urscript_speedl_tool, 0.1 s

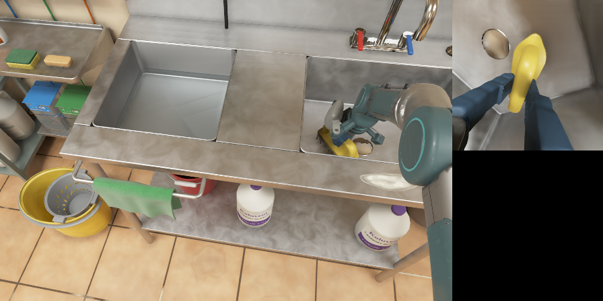R 305 865 569, -8 97 22, -84 5 -54, 25. Camera 1623, -4 85 53, 100 4 0

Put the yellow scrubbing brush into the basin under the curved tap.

speedl(in_tool([0.004, -0.002, 0.024, 0.00, 0.00, 0.00]), a=5)
rq_move(255)
